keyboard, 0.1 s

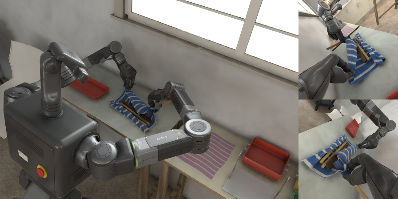R 98 910 1029, 15 97 19, -79 0 62, 3, tips 19 38 124, 22 59 125, 6 54 125, -10 42 56, -22 42 51. L -61 915 1203, 6 100 -4, -75 7 66, 0, tips 13 -45 124, 25 -51 126, 7 -54 127, -10 -43 56, -22 -42 51. Base. Camera 1757, 4 64 77, 100 -7 0

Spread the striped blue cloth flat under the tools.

R> d3 s1 x3
